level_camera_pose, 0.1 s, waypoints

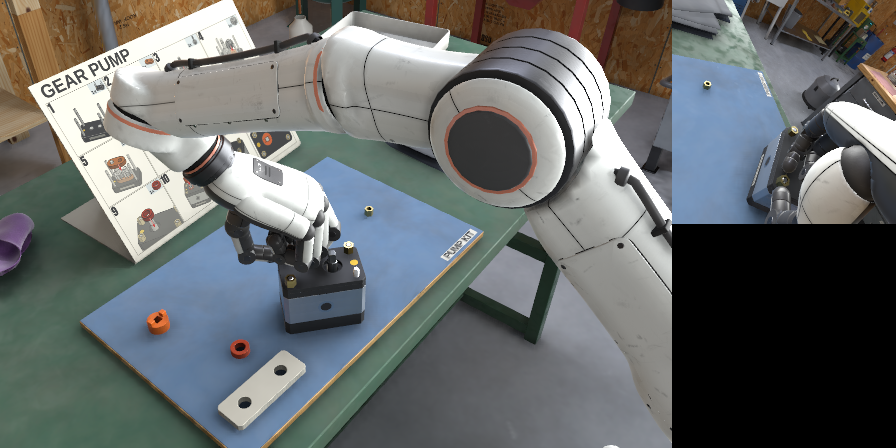R -70 610 645, 0 100 0, 100 0 8, 10, tips 24 44 154, 25 89 156, 9 62 104, -14 58 92, -31 56 84. Base. Camera 708, 0 64 77, 100 0 0
R482653411500600500600500508010t500500500i500500500m500500500r500500500l500500500 B500500500

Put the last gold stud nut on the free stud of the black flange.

R483649412500600500600500510010m500500502r500499501
